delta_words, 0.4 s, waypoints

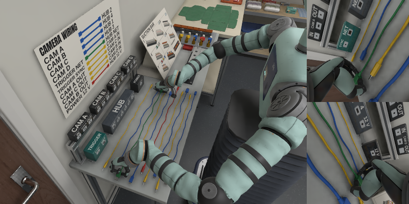R 51 830 885, 12 93 34, -94 0 35, 3, tips 14 29 90, 15 52 90, 5 37 55. L -138 829 382, -13 93 -34, 94 0 -34, 5, tips 15 -26 90, 15 -52 91, 5 -37 62. Base. Camera 829, 0 72 70, 100 0 0

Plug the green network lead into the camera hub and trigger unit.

R up 8 tipaway 0 close 3t502513493i502488494m500501498 L up 9 tipaway 0 close 5t501489494i502511494m500500497 B500500500
